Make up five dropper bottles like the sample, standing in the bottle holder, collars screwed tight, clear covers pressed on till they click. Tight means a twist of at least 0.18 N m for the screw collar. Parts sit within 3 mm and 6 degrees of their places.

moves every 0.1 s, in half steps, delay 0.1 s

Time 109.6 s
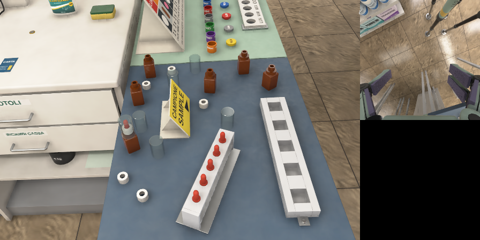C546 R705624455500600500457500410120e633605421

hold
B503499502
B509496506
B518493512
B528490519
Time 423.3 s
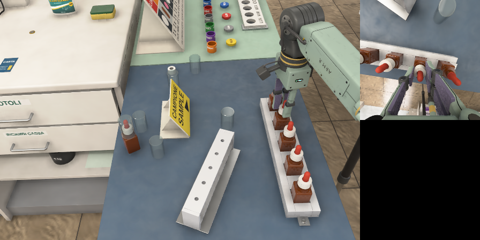C546 R557653407500600499484501599025e592611325

R500502500502538499500e497506499
R500502500500538500500e507496501
R501502502500538500500e500504500
R501502502500536500500e495510498
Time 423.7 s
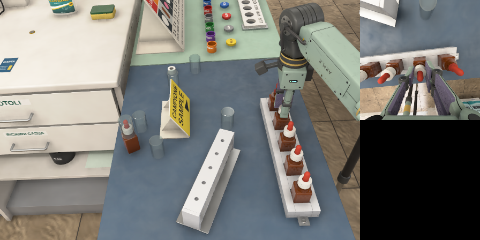C546 R557653407500600499517501599025e592611325

R500502500501538497500e504496500
R502502499502538499500e504500498
R502502499502538499500e494512496
R500502500500538500500e502498499
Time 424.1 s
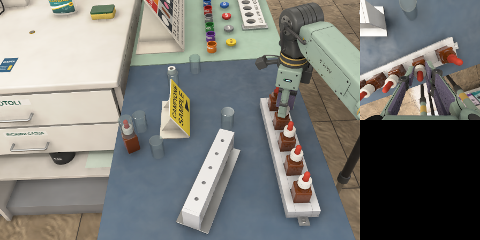C546 R557653407500600499544501590025e592611325

R500502500499538498500e505496502
R502502499499538498500e496510500
R502502499502536499500e499504498
R503502501502538499500e506492499
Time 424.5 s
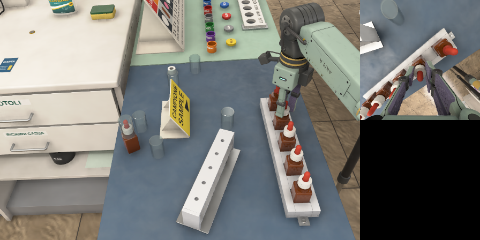C546 R557653407499600499568501573025e591612325

R503504501500538500500e498502501
R503504501499538498500e494510501
R501502502501538497500e503496501
R502502499501538497500e502498499
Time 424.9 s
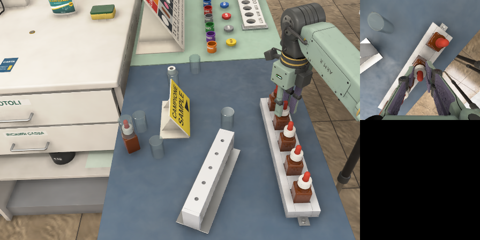C546 R557653407499600499586501551025e591612325

R502502499499538498500e494512496
R504502498499538498500e503500501
R504502500499538498500e506494499
R504502500499536498500e495508498
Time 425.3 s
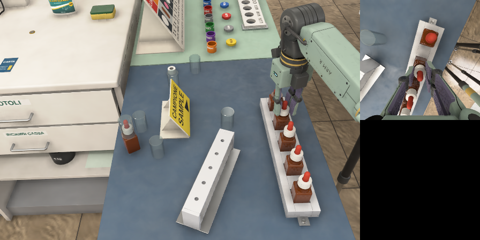C546 R557653407499600499597501524025e592611325

R502502499501538497500e497504499
R502502499501538497500e506492499
R504502500499538498500e497502499
R504502500499538498500e494510501
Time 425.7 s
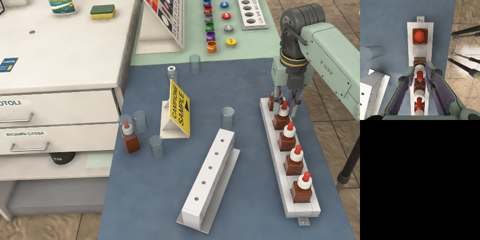C546 R557653407499600500600501495025e592611325

R502502499498538496500e503494501
R502502499499538498500e500496500
R502502499499538498500e493510499
R502502499501538497500e503498501
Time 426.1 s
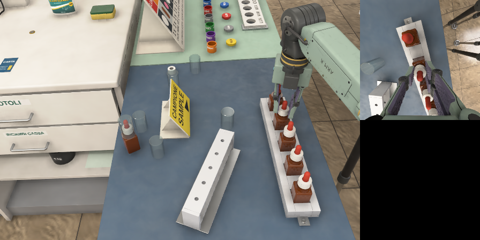C546 R558653407498600500594501467025e592612325

R504502500501538497500e504494500
R504502500499538498500e493508499
R504502498499538498500e496504502
R504502498498538496500e505494502
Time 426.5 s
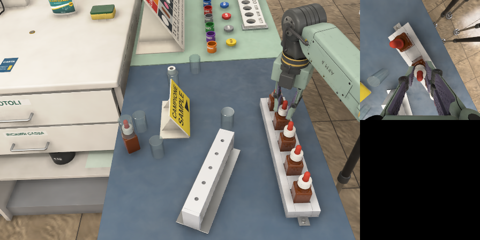C546 R558654407498600500581502442025e592612325

R504502498499538498500e498502501
R504502498499538498500e493506499
R504502498499538498500e503492501
R504502498499538498500e501498502
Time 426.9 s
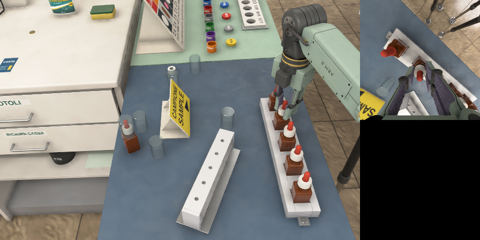C546 R558654407498600501564501423025e592613325

R504504498499538498500e492510502
R502504499498538496500e501498502
R502504499498538496500e504494503
R504504498499538498500e495508498
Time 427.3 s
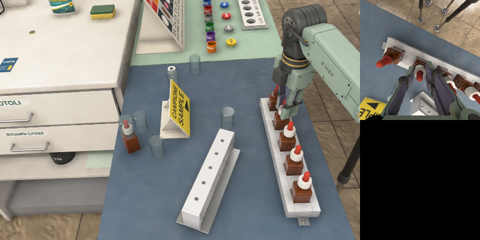C546 R558654406499600501536501407025e592612325

R504504498499538498500e496504497
R504504498499538498500e504492500
R504504498499538498500e498504501
R503504496499538498500e494508501
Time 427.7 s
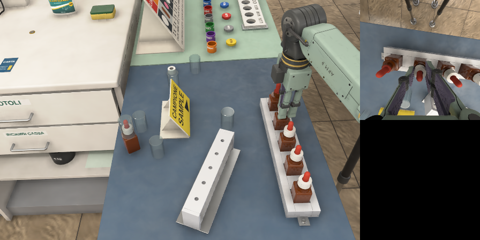C546 R558654406499600501512501401025e593612325

R503504496499540498500e503494501
R503504496499540498500e500498500
R503504496497538499500e489514501
R501504497497526499500e487516502
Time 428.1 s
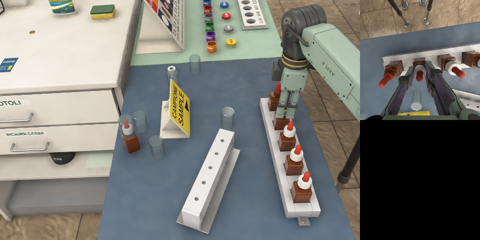C546 R558654406499600501481501402025e593612324

hold
hold
hold
R501504497500502500516
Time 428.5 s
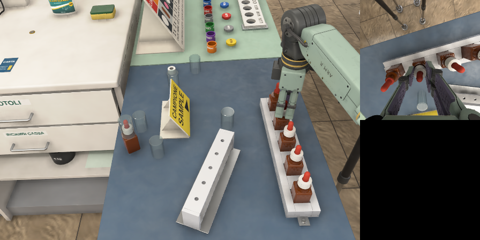C546 R558654406500600501471501404025e592614325

hold
hold
hold
hold
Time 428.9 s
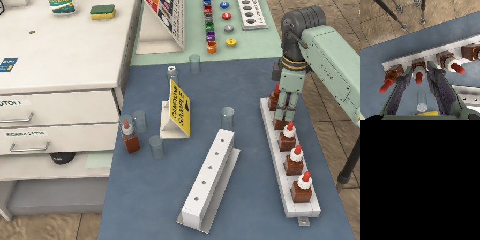C546 R558654406500600501470501405038e592615324

hold
hold
hold
R501484502500494500500
R503464501500486500500
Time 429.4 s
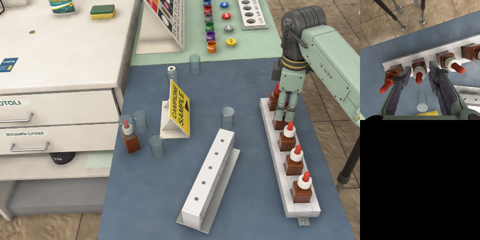C546 R558654406500600501470501405042e592615324

R503444501500480500500
R499434503500474500500e514444515
R488448512499468498500e508438521
R477468522499464498500
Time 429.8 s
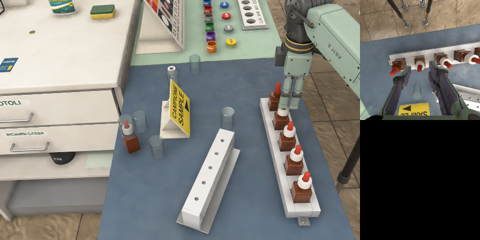C546 R558641407499600501487500401042e594606326

R468486531500462500500
R466496535500462500500e471468528
R463500538501460502500e448490526
R461502539501462502500e434508524
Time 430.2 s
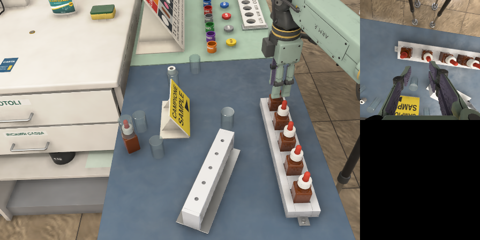C546 R551639413500600500516500401042e590595333

R463502538501462502500e433514526
R463502538500462500500e443504530
R463500538500462500500e448502530
R465500537501462502500e452500530
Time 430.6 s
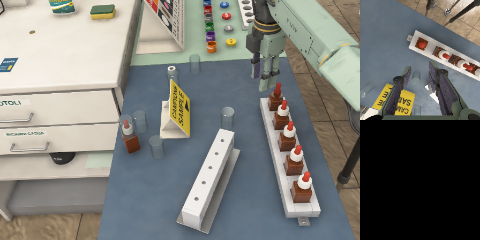C546 R543639422500600500544500410042e576597339

R465500537501462502500e452506530
R464502536501464502500e456504533
R462502536500462500500e454512534
R462502536501462502500e459504535
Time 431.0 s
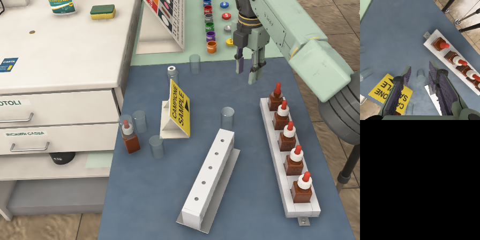C546 R536639429500600500565500424042e566597346

R464504536501464502500e474490533
R461502535501462502500e470496535
R461502535501462502500e464510536
R462504536500462500500e468504536
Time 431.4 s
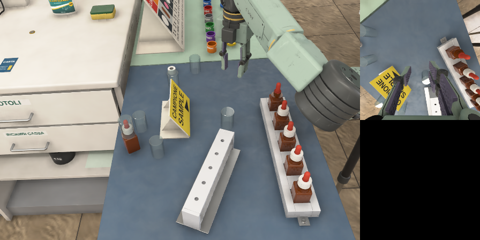C546 R526640438500600500586500449042e558597354

R467504536500462500500e467510536
R468500538501462502500e467510536
R463500538501462502500e475498539
R462498536501462502500
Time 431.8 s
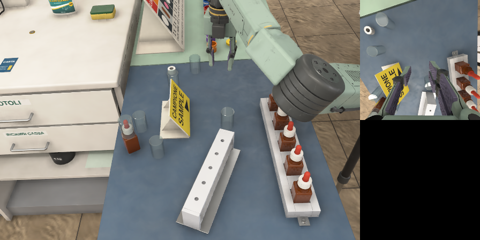C546 R519640446500600500597500476042e550599362

R460498537501462502500e480492541
R462500536501462502500e471512541
R464500536500462500500e474512542
R464500536500462500500e483500542
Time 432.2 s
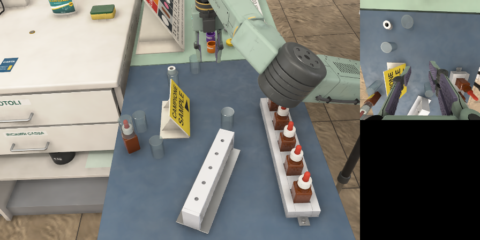C546 R510640454500600500600500505042e545599371

R465502537499462503500
R465506537499462503500
R463510538501462502500
R462510536501464502500
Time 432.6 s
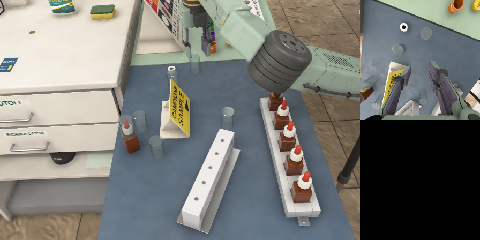C546 R502641462500600499594500534042e541598381

R464512536501462502500
R467514536501462502500
R464518540501462502500
R464520540500464500500
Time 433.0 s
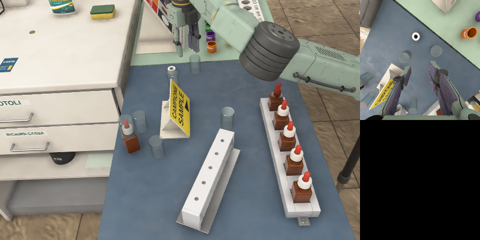C546 R495643469500600499583500556042e538598391

R466522539500464500500
R464524540501462502500
R464526540501462502500
R466528535501464502500
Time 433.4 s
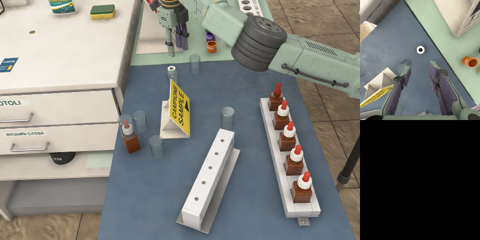C546 R486649478501600499560500580042e535601403

R475540526501466502500
R484550517501470502500
R491550509501478502500
R500540504500488500500
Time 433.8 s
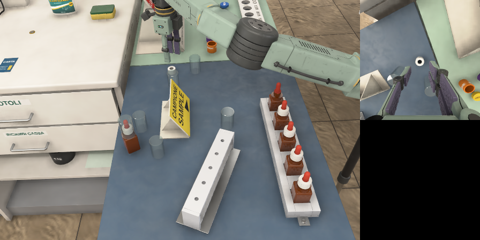C546 R481657483501600499541500591042e533606410

R503522501500494500500
hold
hold
hold
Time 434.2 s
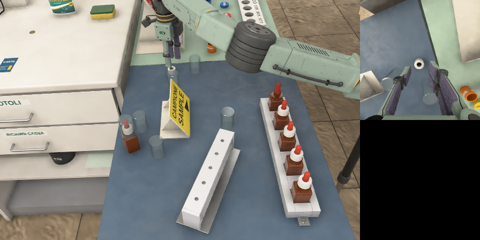C546 R481662484500600499535500594042e532608410

R498506501
R497512499
R497520499
R497524499
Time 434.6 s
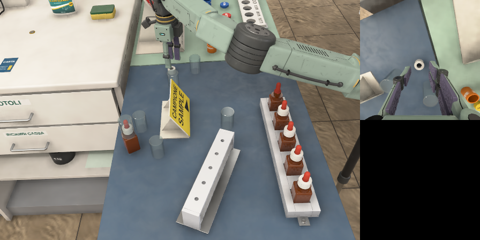C546 R481663484500600499535500594042e532608410

R497528499
R497528499
R500522500
R502516499
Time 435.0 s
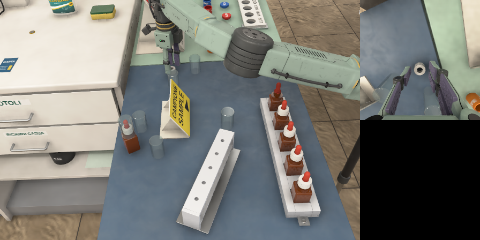C546 R480670484500600499535500594042e531611409

hold
hold
hold
R500500500500500500481
hold
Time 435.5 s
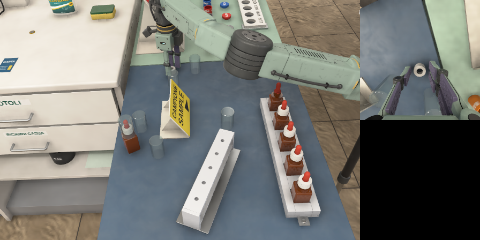C546 R480671484500600499535500594042e531612409

hold
hold
hold
hold
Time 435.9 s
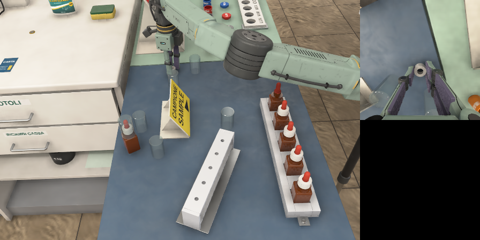C546 R480671484500600499535500594025e531612409

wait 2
R499484498500498500500
R499466498500494500500
R498446501500490500500
R498432501500488500500
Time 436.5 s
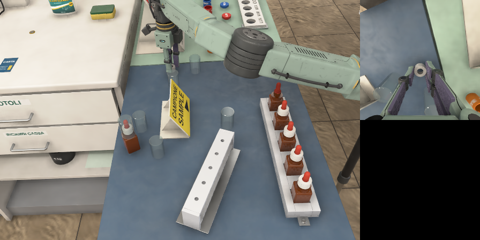C546 R480668483500600499533500594025e531610409

R499424498500486500500
R508420494500482500500
R533434481500474500500
R557450470500466500500e512472443
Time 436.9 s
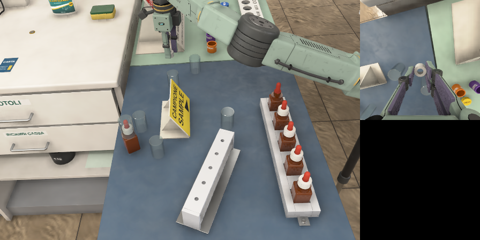C546 R481652483500600500523500597025e534603411

R572466460500462500500e507490428
R575474454499462498500e510496424
R577480453499462498500e510500426
R577480453499462498500e512500429
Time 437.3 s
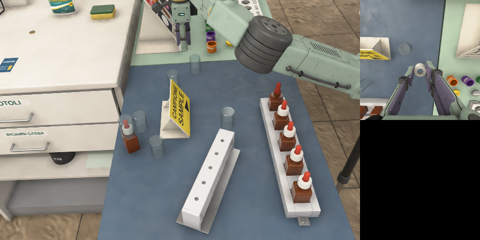C546 R495643475500600500496500600025e537599396

R576482450499462498500e520490432
R574486450499462498500e520496437
R571490450501464497500e517508438
R567494447501462497500e523502438
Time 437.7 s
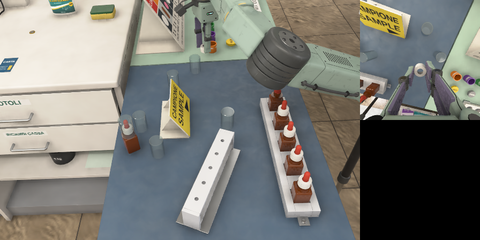C546 R511639465499600500468500595025e541597381

R564496444498462496500
R565498446498462496500
R566500448499462498500e527510442
R565500446499462498500e524520444
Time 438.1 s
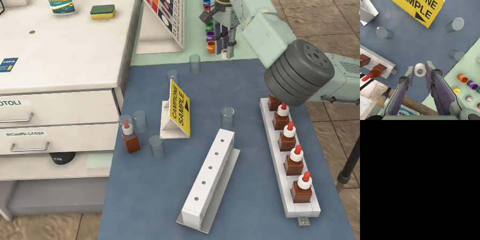C546 R526638453500600500443500582025e548596368

R560500446501462497500e536506442
R558500445501462497500e550492442
R559500444499462498500e555490444
R559500447499462498500
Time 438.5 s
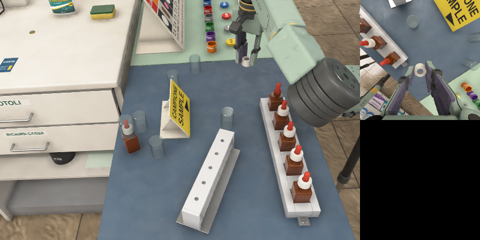C546 R539638441499600500422499562025e557597355

R562498445499462498500
R563498447499464498500
R552504457501466497500
R534512470501470497500
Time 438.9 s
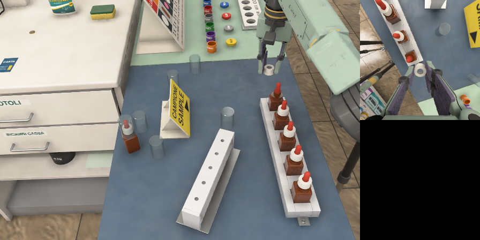C546 R553637430499600500407499538025e571595343

R519518484499474498500
R505518493499482498500
R501512497
hold
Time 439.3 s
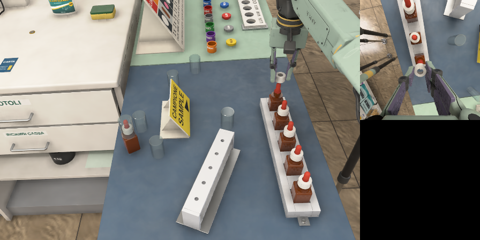C546 R558640426500600500402500521025e579594339

hold
hold
R500502500e495506498
R499506498
R501510497
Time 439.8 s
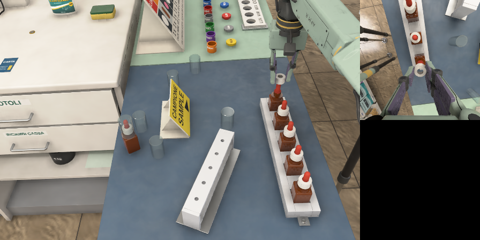C546 R558641425500600500402500519025e578595339

R502514499
R502518499
R500518500
R500518500
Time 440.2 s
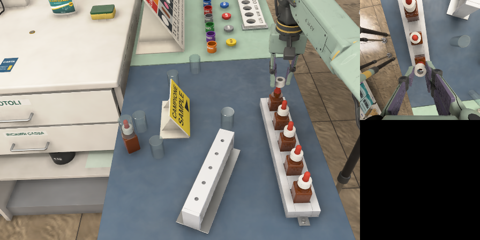C546 R558644425500600500402500519025e578596338

R500516500
R500512500
R500506500
R500504500
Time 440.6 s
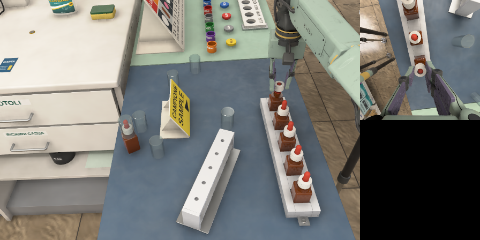C546 R558647425500600500402500519025e578597338

hold
hold
hold
R499500503
R499502503
